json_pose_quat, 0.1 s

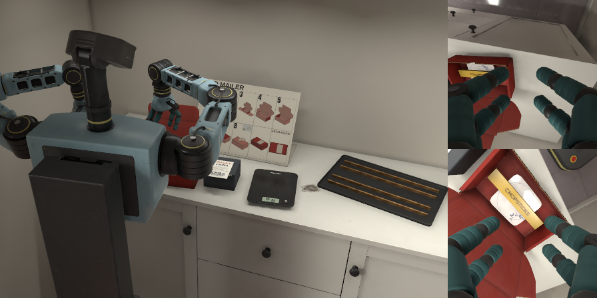R 527 -6 224, 1 -1 -100, -77 63 -1, 47, tips 18 -32 131, 19 32 131, -19 32 131, -19 -31 131. L 393 193 264, 14 -17 -98, 3 98 -17, 28, tips 19 22 131, 19 -22 131, -19 -23 131, -19 22 131. Base. Camera -941 -511 1056, 84 16 -51, 20 -98 1
{"right": {"position": [0.527, -0.006, 0.224], "rotation": [0.002, -0.428, 0.904, -0.007], "gripper": 0.047, "thumb": [0.018, -0.032, 0.131], "index": [0.019, 0.032, 0.131], "middle": [-0.019, 0.032, 0.131], "ring": [-0.019, -0.031, 0.131]}, "left": {"position": [0.393, 0.193, 0.264], "rotation": [0.070, 0.008, 0.994, -0.086], "gripper": 0.028, "thumb": [0.019, 0.022, 0.131], "index": [0.019, -0.022, 0.131], "middle": [-0.019, -0.023, 0.131], "ring": [-0.019, 0.022, 0.131]}, "base": [0.000, 0.000, 0.000]}

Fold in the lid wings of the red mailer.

{"right": {"position": [0.536, -0.008, 0.237], "rotation": [0.029, -0.484, 0.874, -0.031], "gripper": 0.043, "thumb": [0.018, -0.031, 0.131], "index": [0.019, 0.030, 0.131], "middle": [-0.019, 0.030, 0.131], "ring": [-0.019, -0.030, 0.131]}, "left": {"position": [0.393, 0.192, 0.264], "thumb": [0.019, 0.023, 0.131], "middle": [-0.019, -0.022, 0.130], "ring": [-0.019, 0.021, 0.131]}}
